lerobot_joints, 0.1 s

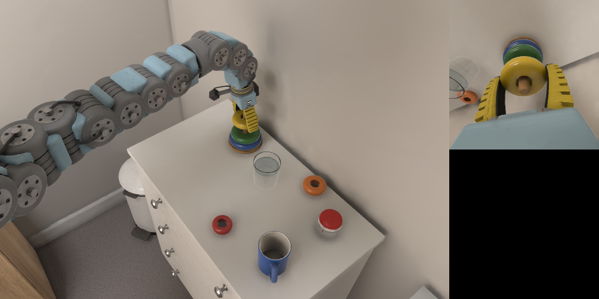R joints 34 29 13 1 -1 -28 -161, 545 -596 100, 2 -11 -99, 98 19 0, 76. Torso joints 229. Base. Camera -307 -343 948, 65 -14 -74, -23 -97 -2
{"j1.pos": 33.9, "j2.pos": 29.4, "j3.pos": 12.8, "j4.pos": 0.7, "j5.pos": -1.5, "j6.pos": -28.4, "j7.pos": -160.6, "grip.pos": 83, "t1.pos": 228.8, "forward.pos": 0.0, "left.pos": 0.0, "turn_left.pos": 0.0}

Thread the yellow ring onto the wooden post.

{"j1.pos": 34.2, "j2.pos": 29.3, "j3.pos": 12.6, "j4.pos": 0.6, "j5.pos": -1.3, "j6.pos": -28.2, "j7.pos": -160.4, "grip.pos": 78, "t1.pos": 228.8, "forward.pos": 0.0, "left.pos": 0.0, "turn_left.pos": 0.0}
